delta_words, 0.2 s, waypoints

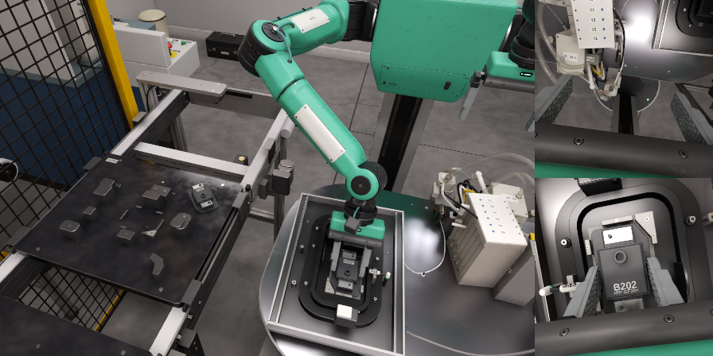R 176 717 443, -12 90 -42, -97 -1 25, 51. L 443 416 585, 0 100 0, -95 0 32, 110. Camera 1681, 0 70 71, 100 1 0

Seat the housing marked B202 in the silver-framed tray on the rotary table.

R away 1 open 17 L right 0
